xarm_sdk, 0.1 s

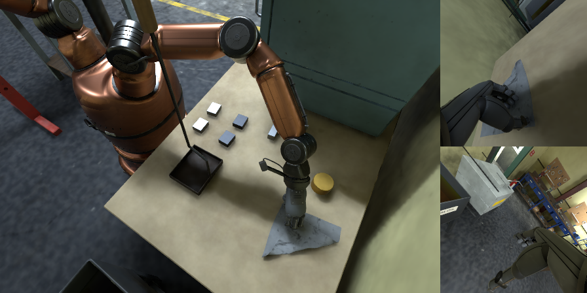R 594 20 298, 0 0 -100, 100 0 0, 81, tips 13 -10 103, 18 89 104, 3 90 105, -11 90 102. L 125 755 14, 1 0 -100, -84 -55 -1, 34, tips 13 -16 105, 18 -62 105, 4 -62 105, -10 -63 102. Camera 381 750 717, -42 -35 -84, -55 83 -7
right.set_servo_cartesian([594.1, 19.8, 297.9, 180.0, 0.0, 89.9])
right.set_gripper_position(850)
right.move_thumb(12.5, -10.3, 103.3)
right.move_index(17.8, 89.0, 104.3)
right.move_middle(3.3, 89.6, 105.3)
right.move_ring(-10.6, 89.9, 102.2)
left.set_servo_cartesian([125.5, 754.8, 14.2, -179.4, -0.2, -56.8])
left.set_gripper_position(355)
left.move_thumb(12.8, -16.1, 104.8)
left.move_index(17.5, -62.3, 105.2)
left.move_middle(3.6, -62.4, 105.1)
left.move_ring(-10.2, -63.1, 102.2)

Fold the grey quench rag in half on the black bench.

right.set_servo_cartesian([594.1, 19.8, 298.0, 180.0, 0.0, 89.9])
left.set_servo_cartesian([125.6, 754.0, 10.9, -179.4, -0.1, -56.7])
left.move_thumb(12.7, -16.2, 104.8)
left.move_index(17.5, -62.2, 105.2)
left.move_middle(3.6, -63.2, 105.0)
left.move_ring(-10.3, -62.9, 102.2)
